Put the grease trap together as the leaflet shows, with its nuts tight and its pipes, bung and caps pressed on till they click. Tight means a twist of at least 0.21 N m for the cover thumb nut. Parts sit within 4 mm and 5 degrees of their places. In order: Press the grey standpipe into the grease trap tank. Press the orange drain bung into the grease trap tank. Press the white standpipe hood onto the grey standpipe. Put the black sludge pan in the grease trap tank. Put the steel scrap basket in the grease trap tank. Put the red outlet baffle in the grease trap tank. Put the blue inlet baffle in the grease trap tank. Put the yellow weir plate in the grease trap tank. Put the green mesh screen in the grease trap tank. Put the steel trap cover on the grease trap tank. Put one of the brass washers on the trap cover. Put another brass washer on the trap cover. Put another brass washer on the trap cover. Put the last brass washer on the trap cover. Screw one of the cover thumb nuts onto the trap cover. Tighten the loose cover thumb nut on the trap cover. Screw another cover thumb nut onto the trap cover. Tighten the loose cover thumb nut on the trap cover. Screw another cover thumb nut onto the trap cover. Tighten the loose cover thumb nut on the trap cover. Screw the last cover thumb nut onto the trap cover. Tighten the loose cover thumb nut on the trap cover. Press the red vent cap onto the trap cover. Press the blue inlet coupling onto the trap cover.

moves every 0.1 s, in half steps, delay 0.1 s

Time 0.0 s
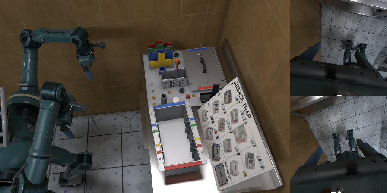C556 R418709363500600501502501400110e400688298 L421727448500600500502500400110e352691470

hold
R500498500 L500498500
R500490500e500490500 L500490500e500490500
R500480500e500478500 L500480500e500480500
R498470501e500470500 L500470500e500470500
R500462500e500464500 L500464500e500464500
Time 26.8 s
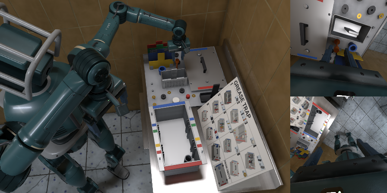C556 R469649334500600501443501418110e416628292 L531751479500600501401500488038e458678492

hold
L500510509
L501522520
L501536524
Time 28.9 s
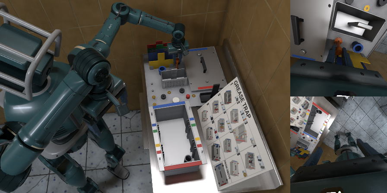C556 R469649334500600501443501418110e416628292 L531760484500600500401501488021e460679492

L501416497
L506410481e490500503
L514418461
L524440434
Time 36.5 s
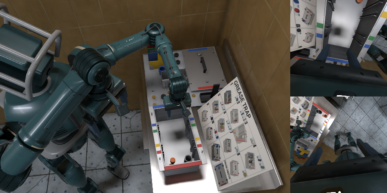C556 R469649334500600501443501418110e416628293 L521743390500600500401500487055e501686461

L516510604
L515510603
L514516596
L513530586
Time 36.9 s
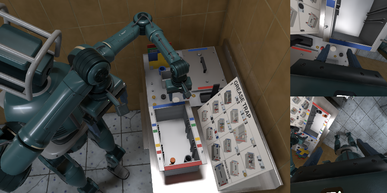C556 R469649334500600501443501418110e416628293 L525745413500600500401500487055e487683476

L510560558
L507584526
L502588508
L501574502
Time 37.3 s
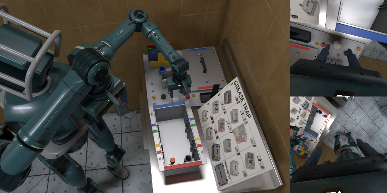C556 R469649334500600501443501418110e416628293 L526760423499600500401499488055e482682481

L500550500
L500528500
L500516500
L500508500
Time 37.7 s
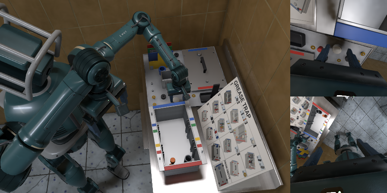C556 R469649334500600501443501418110e416628293 L526770424500600500401500488055e484684479

hold
hold
hold
L500508504
L498518514
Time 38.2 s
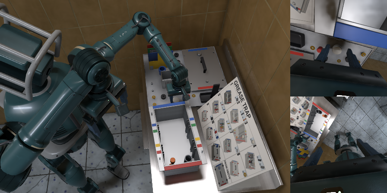C556 R469649334500600501443501418110e416628293 L526771424500600500401500488055e485684479

L496532527
L497542533
L498542526
L498536514501500497500
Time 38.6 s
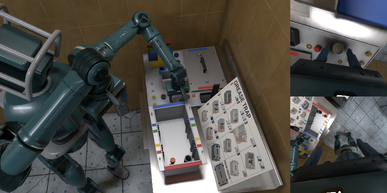C556 R469649334500600501443501418110e416628293 L526778429499600500401499488055e484684479

L499528507
L499518503
L500510500
L500504500
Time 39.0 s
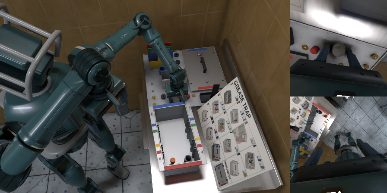C556 R469649334500600501443501418110e416628293 L525784431501600500401501488055e485685478

hold
L500500500500500500460
L500500500500500500460
L500500500500500500460
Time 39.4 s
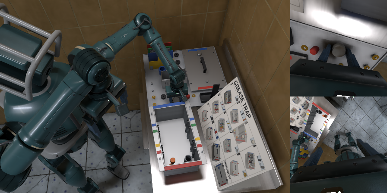C556 R469649334500600501443501418110e416628293 L525784431501600500401501488044e485685478

L500500500500500500460
L500498500
L500484500
L501466497
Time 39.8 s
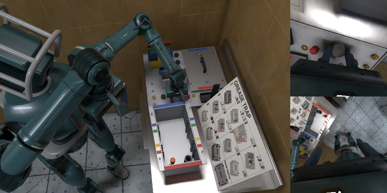C556 R469649334500600501443501418110e416628293 L525783431500600500401500488040e485685478

L498440488
L494416476
L492404468
L491400460
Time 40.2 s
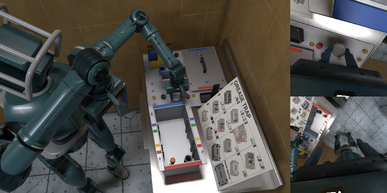C556 R469649334500600501443501418110e416628293 L525771428501600500401501488040e482682481

L490410446499500503500
L491422430
L490446411
L492468396e566518444
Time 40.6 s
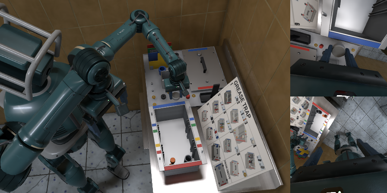C556 R469649334500600501443501418110e416628293 L523749414501600500401501487040e483682480

L495486390e571518428
L500494392500502500500e567518420
L503500393e562520414
L507498391e557516405
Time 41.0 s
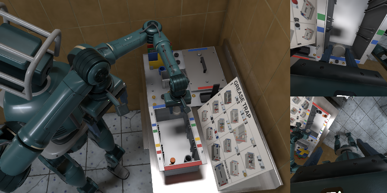C556 R469649334500600501443501418110e416628292 L522746390500600500401500488040e498686465

L511498391e549514403
L517496388e543508397
L519498393
L522498394
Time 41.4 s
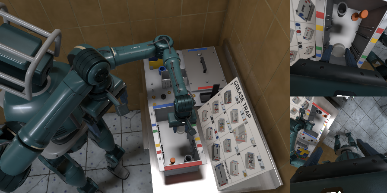C556 R469649334500600501443501418110e416628292 L524746369500600500401500488040e509689443

L526500394
L529508404
L522530430
L514550461
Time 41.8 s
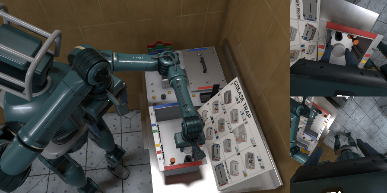C556 R469649334500600501443501418110e416628293 L530747344500600500401500488040e513691420

L507546487
L504532498
L500518500
L500510500
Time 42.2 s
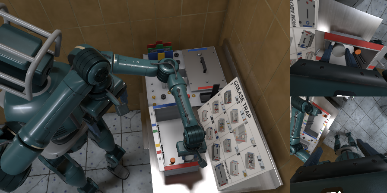C556 R469649334500600501443501418110e416628293 L531756341500600500401500488040e512695414

hold
hold
hold
L499510503
L499520503502500499500
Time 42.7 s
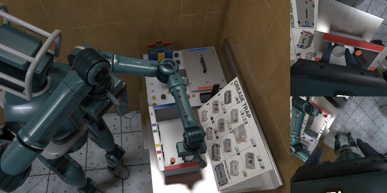C556 R469649334500600501443501418110e416628292 L531757341500600500401500488040e512696414

L499524503
L499524503
L501522502
L500520500
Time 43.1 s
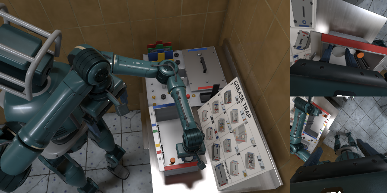C556 R469649334500600501443501418110e416628292 L531761341501600501401501488040e512698414

L500518500
L500518500
hold
hold
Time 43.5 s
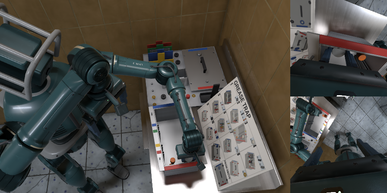C556 R468649334500600501443501418110e416628292 L531764341501600500401501488040e511699414

hold
L501510502e500496500
L501504502500500500514
L501502502500500500508
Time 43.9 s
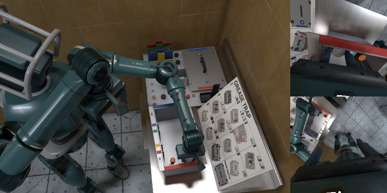C556 R468649334500600501443501418110e416628292 L531764341501600500401501488040e512698413

L500500500
hold
L499496498
L499484498
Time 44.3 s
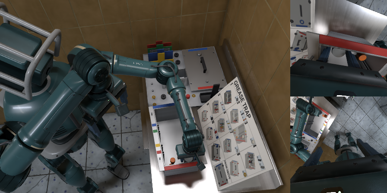C556 R469649334500600501443501418110e416628292 L531764341501600500401501488048e512698414

L500466500
L501436502500498500500
L502418508500496500500
L506432529500488500500
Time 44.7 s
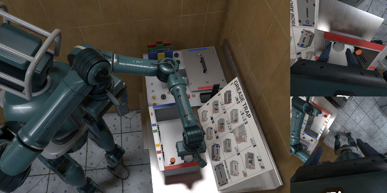C556 R469649334500600501443501418110e416628292 L531754341501600500401501487048e512695415

L511458553500478500476
L519482571501470502500
L524494582501464502500e495488573
L525500588500462500500
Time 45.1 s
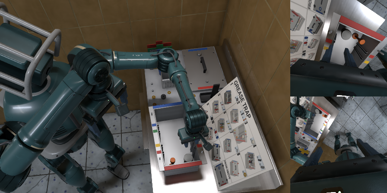C556 R469649334500600501443501418110e416628292 L534745354501600500405501469032e513691425

L527498587500462500500
L529498586500462500500
L532498585500462500500
L534498584500462500500
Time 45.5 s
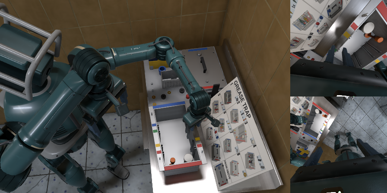C556 R469649334500600501443501418110e416628293 L540745371501600500416501446024e510689441

L537498585501462502500
L538498582501462502500
L539498579500462500500
L541498580500462500500e481488537
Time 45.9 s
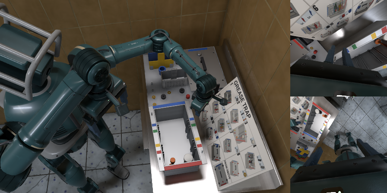C556 R469649334500600501443501418110e416628293 L548745389500600500435500424024e506688452

L541498580500462500500
L546498580500462500500
L547498577500462500500
L548498576500462500500
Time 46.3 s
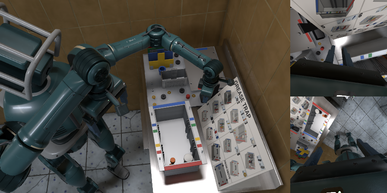C556 R469649334500600501443501418110e416628292 L558744407500600500460500408024e502687458

L550498575500462500500
L553496572500462500500
L552494570502462499500
L545496558502470499500
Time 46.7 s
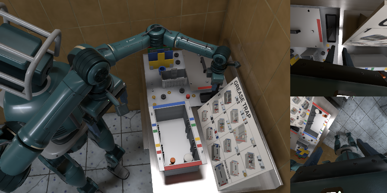C556 R469649334500600501443501418110e416628292 L570743425499600500492500400024e502687459

L536500544502478499500
L522508525501486497500
L510516511
L504516503
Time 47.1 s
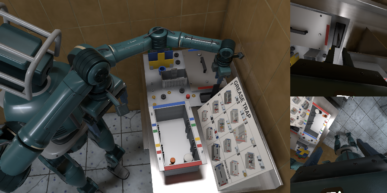C556 R469649334500600501443501418110e416628292 L577744434500600500507500400024e504687455

L499510498500500500500
L499504498
hold
hold
L500516500
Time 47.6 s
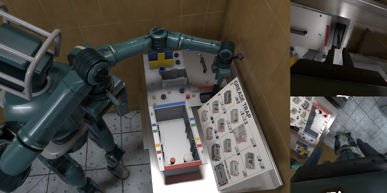C556 R469649334500600501443501418110e416628292 L577746434500600500507500400024e504688455

L500532500500502500500
L498548501e504506495
L501556502e503512492
L501544502
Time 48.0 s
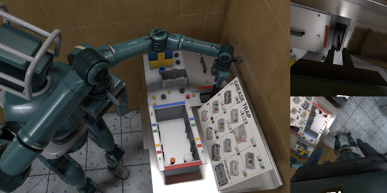C556 R469649334500600501443501418110e416628292 L577753434500600500506500400024e504689454

L498530501
L500516500
L502508499
L500504500
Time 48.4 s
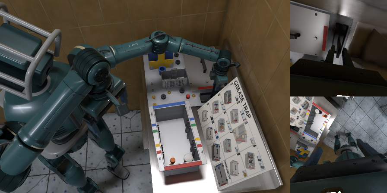C556 R469649334500600501443501418110e416628292 L577760434500600500506500400024e505692453

hold
hold
L500500500500500500476
hold
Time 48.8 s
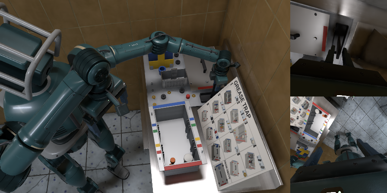C556 R469649334500600501443501418110e416628292 L577761434500600500506500400024e505692453

hold
hold
hold
hold
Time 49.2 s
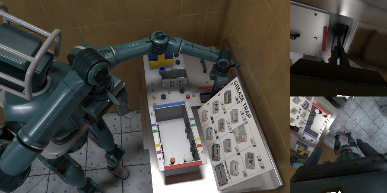C556 R469649334500600501443501418110e416628292 L577761434500600500506500400007e505692453

L500498500
L499486498
L500468500
L500440500
L497416499
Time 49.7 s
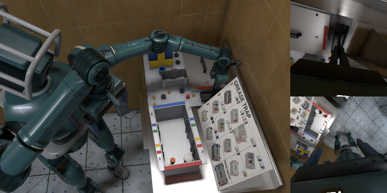C556 R469649334500600501443501418110e416628292 L577757434500600500506500400007e504691453

L493404499
L483404498
L455422492501500502500
L426444482
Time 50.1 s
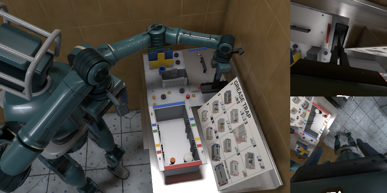C556 R469649334500600501443501418110e416628292 L574735433500600500507500400007e503685457

L407460476
L403470469499498503500
L406474461
L408472453499498503500
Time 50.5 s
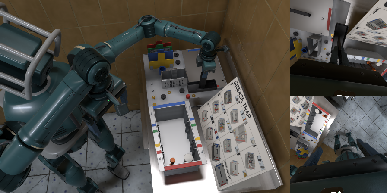C556 R469649334500600501443501418110e416628292 L554726428500600501507501400007e494682470

L413470444
L419472438
L427476428498498501500
L433480418e524496476
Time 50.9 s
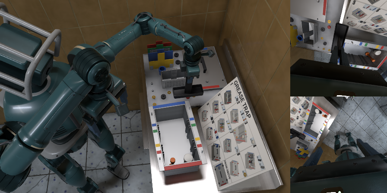C556 R469649334500600501443501418110e416628292 L538721417500600501508501400007e490681474

Re499496498 L445486411501498502500e536494461
L451492404501498502500e544498446
L461498399e548500435
L471504396498498501500e550500427
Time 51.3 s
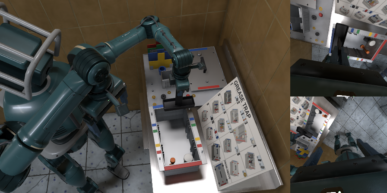C556 R469649334500600501443501418110e416628292 L523717396500600501510501401007e497680466

L481510397e546502420
L487518401498498501500e541506418
L493520412e532506423
L498518427
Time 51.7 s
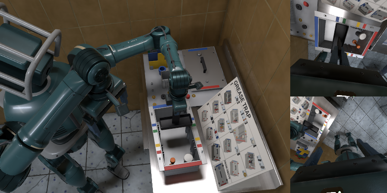C556 R469649334500600501443501418110e416628292 L519720373499600500512500401007e507681449

L500516457
L502516481
L500512496
L500506500
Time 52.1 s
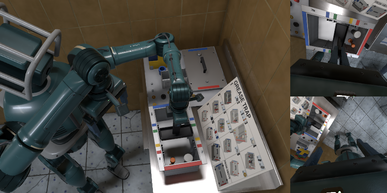C556 R469649334500600501443501418110e416628292 L519724365500600500512500401007e511682439

hold
hold
L500500500
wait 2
L500512500500498500500
L500524500502496499500
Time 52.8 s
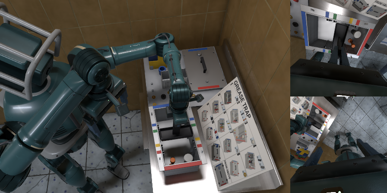C556 R469649334500600501443501418110e416628292 L519724365500600500512500401007e511683439

L501536502
L500544500
L500558500
L500566500
